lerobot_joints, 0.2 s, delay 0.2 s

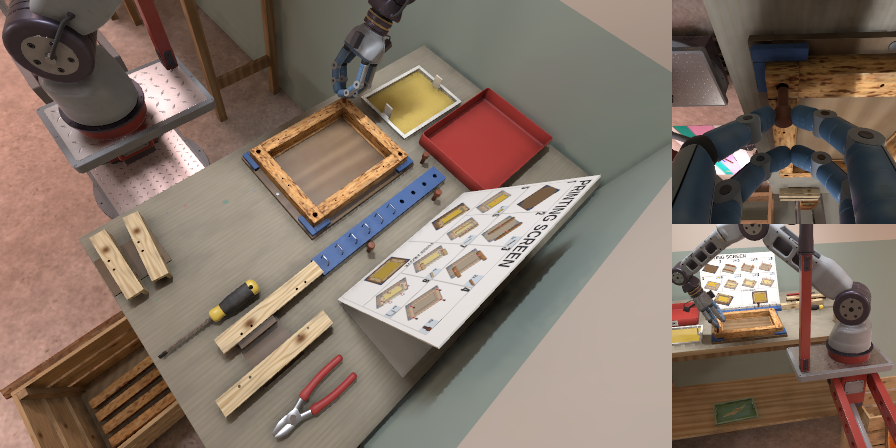R joints -63 47 80 -13 80 68, 589 469 910, 0 -49 -87, 100 0 0, 10, tips 18 -13 146, 18 13 146, -18 11 144, -18 0 143. Torso joints 380. Base. Camera 1036 -15 1505, -27 35 -90, 65 75 10
{"j1.pos": -63.4, "j2.pos": 46.7, "j3.pos": 80.0, "j4.pos": -12.7, "j5.pos": 80.3, "j6.pos": 68.4, "grip.pos": 8, "thumb_x.pos": 18.3, "thumb_y.pos": -13.0, "thumb_z.pos": 146.5, "index_x.pos": 18.4, "index_y.pos": 12.9, "index_z.pos": 146.4, "middle_x.pos": -18.4, "middle_y.pos": 11.3, "middle_z.pos": 144.2, "ring_x.pos": -18.4, "ring_y.pos": -0.5, "ring_z.pos": 143.2, "t1.pos": 380.0, "forward.pos": 0.0, "left.pos": 0.0, "turn_left.pos": 0.0}

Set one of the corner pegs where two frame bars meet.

{"j1.pos": -63.5, "j2.pos": 47.1, "j3.pos": 80.3, "j4.pos": -12.7, "j5.pos": 79.6, "j6.pos": 68.7, "grip.pos": 0, "thumb_x.pos": 18.3, "thumb_y.pos": -2.2, "thumb_z.pos": 142.2, "index_x.pos": 18.4, "index_y.pos": -2.2, "index_z.pos": 140.3, "middle_x.pos": -18.4, "middle_y.pos": 4.3, "middle_z.pos": 141.2, "ring_x.pos": -18.4, "ring_y.pos": 6.4, "ring_z.pos": 139.4, "t1.pos": 380.0, "forward.pos": -0.1, "left.pos": 0.0, "turn_left.pos": 0.0}
